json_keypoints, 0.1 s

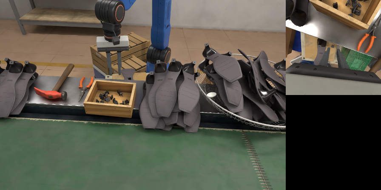R 452 -569 120, 0 0 -100, -56 -83 0, 29. Camera 1079 -984 633, -54 52 -66, 67 74 3
{"arm": {"points": [451.2, -569.2, 240.2, 465.2, -548.9, 120.2, 437.8, -589.7, 120.2]}}

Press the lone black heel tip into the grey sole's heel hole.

{"arm": {"points": [451.6, -569.2, 237.2, 466.0, -549.2, 117.2, 437.6, -589.3, 117.2]}}
